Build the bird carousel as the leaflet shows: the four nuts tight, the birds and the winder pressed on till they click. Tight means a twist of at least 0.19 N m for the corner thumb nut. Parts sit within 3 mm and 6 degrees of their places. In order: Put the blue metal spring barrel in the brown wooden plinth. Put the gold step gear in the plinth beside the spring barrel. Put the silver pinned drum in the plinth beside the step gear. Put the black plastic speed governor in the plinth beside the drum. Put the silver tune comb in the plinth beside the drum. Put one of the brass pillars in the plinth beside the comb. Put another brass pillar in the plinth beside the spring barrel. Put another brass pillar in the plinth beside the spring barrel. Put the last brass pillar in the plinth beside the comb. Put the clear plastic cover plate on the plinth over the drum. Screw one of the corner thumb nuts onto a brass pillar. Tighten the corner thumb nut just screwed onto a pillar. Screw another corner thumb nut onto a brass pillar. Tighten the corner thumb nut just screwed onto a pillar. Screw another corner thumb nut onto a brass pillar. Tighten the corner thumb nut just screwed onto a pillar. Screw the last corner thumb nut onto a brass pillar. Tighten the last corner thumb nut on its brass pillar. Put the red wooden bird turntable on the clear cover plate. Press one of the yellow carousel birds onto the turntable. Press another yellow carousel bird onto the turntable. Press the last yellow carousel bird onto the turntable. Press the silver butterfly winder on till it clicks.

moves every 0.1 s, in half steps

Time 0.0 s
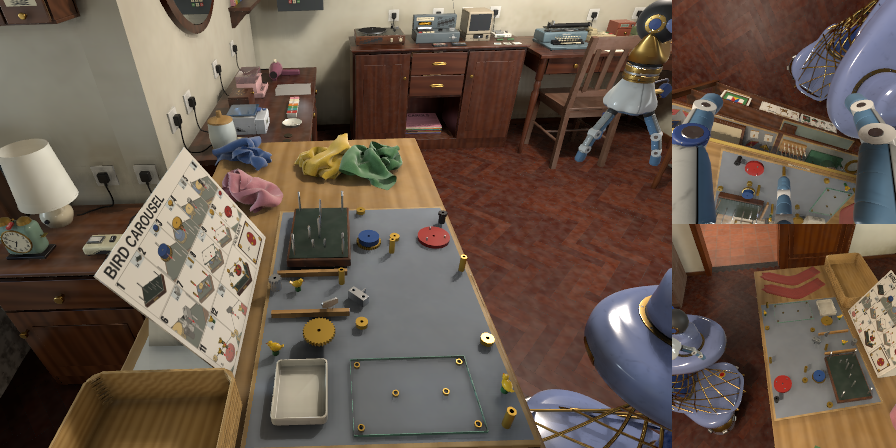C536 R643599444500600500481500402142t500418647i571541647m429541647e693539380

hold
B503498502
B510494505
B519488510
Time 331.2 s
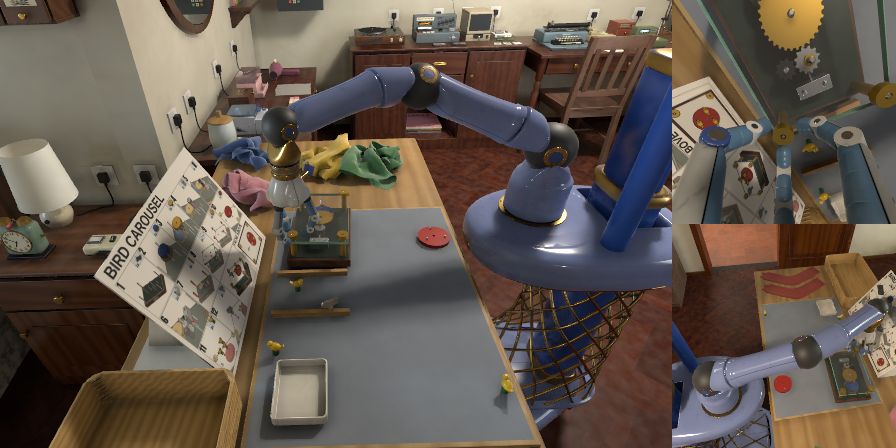C536 R468637428500600500562500421034t500475646i522512646m479512646e540569465

R500500500500394500500
R500500500500394500500e496514511
R500500500500402502500
R500500500500438502500
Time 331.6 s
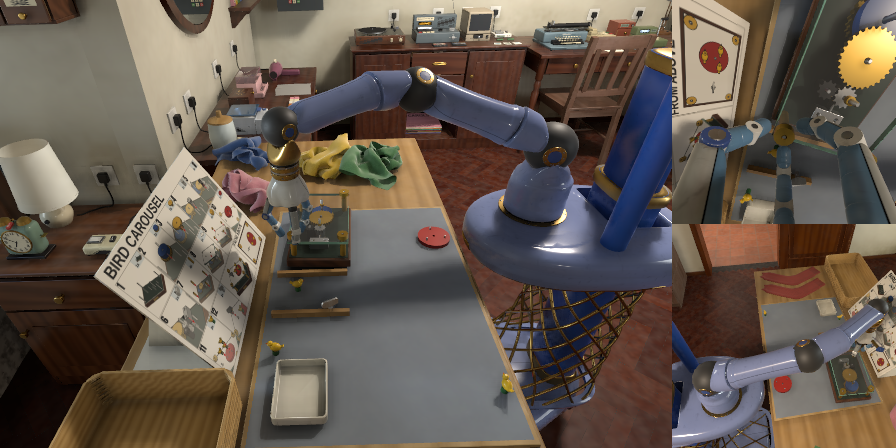C536 R468637428500600500599500484034t500475646i522512646m479512646e539571467

hold
R500500500500498500500
Rt500502500i498499500m502499500
Rt500508500i493497500m504498500
Rt500509500i496498500m504498500
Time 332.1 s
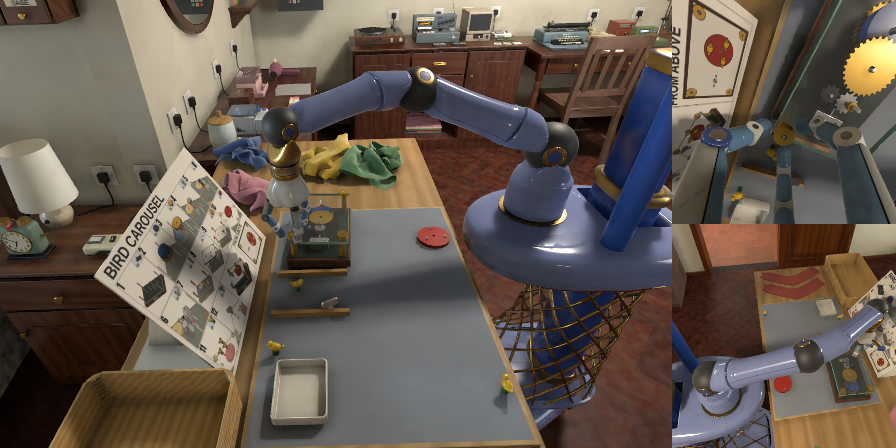C536 R468637428500600500599500487030t500477646i520511646m480511647e539571468

Rt500504500i496498500m504498500
Rt500501500i496498500m504498500
Rt500499500m504498500
Rt500509496i490494495m510494495
Rt500518491i481489487m520489487
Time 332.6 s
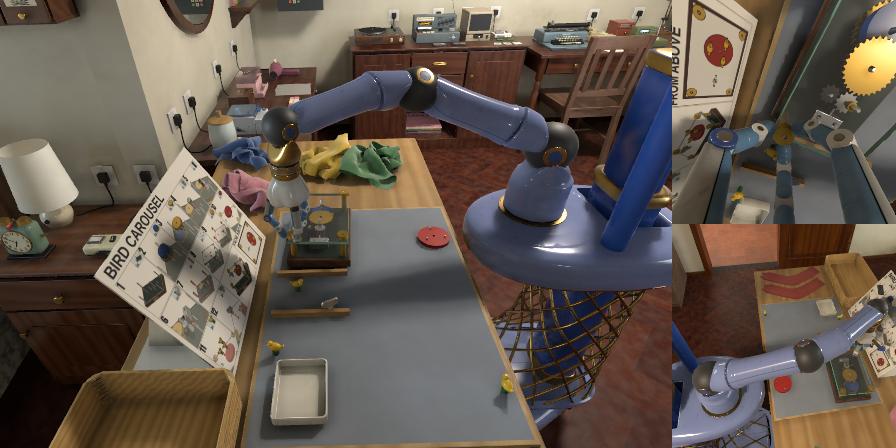C536 R468637428500600500599500487020t500482646i516509647m484509647e539571468

Rt500522488i476486482m525486482
Rt500520489i477486484m523487484
Rt500519490m522486485
Rt500520489m522485484
Ri477485484
hold
hold
R500496500
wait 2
R500496500500542500500
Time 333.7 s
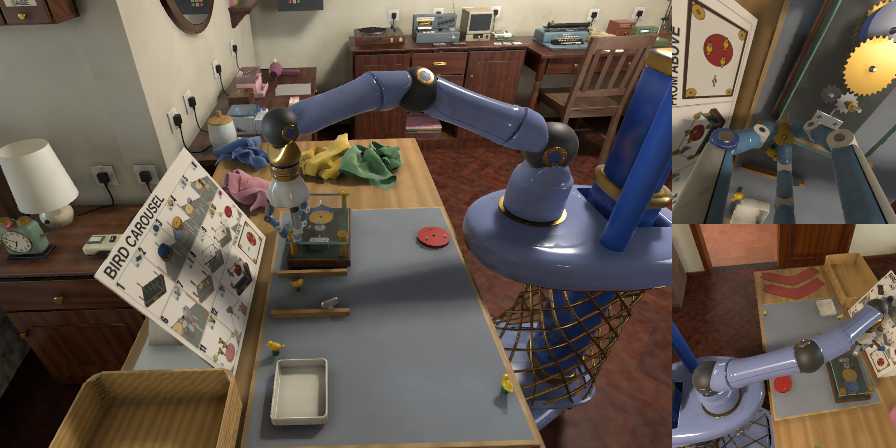C536 R468637428500600500599500483017t500484646i515509645m486509646e539571468

R500496500500586500500
R502496500500602500500e503490493
R502496500500604500500m522484484
R500496500500606498500
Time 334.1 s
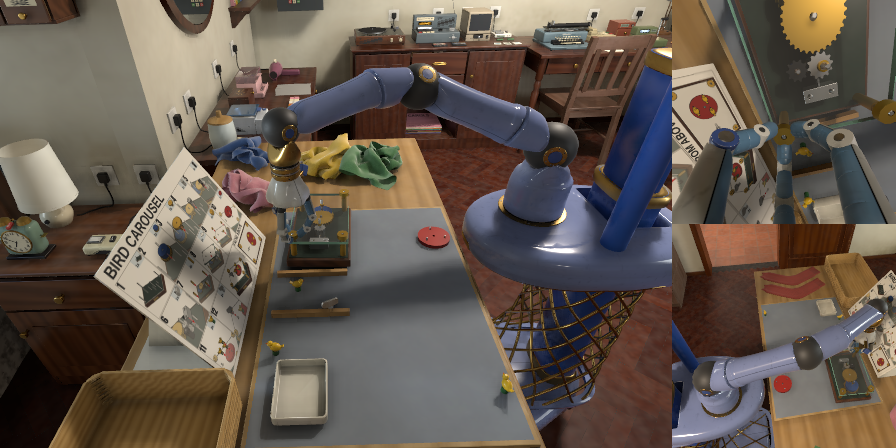C536 R468637428500600500559500420018t500483646i515508646m486509646e540569466

R500496500500604500500
R502496502500604500500
R502496502500602500500e503492495
R502496500500602500500
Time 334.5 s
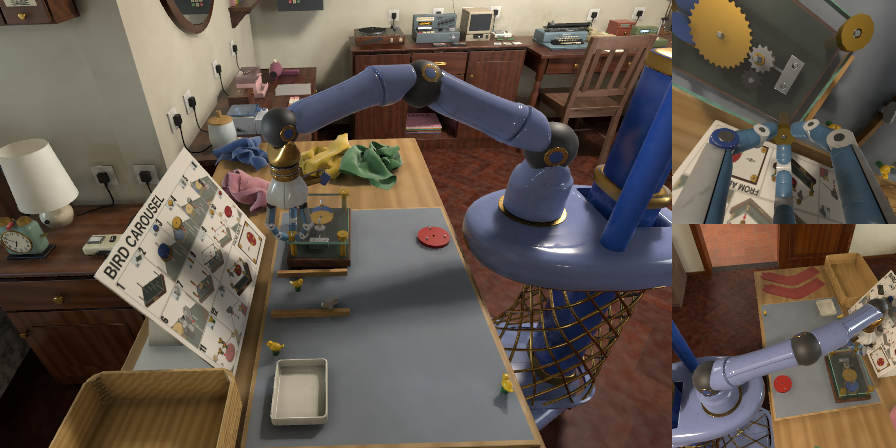C536 R467637428500600500485500401018t500483646i515509646m485508646e540567464

R502496502500604500500
R502496502500604500500
R502496500498604500500
R502496500498604500500
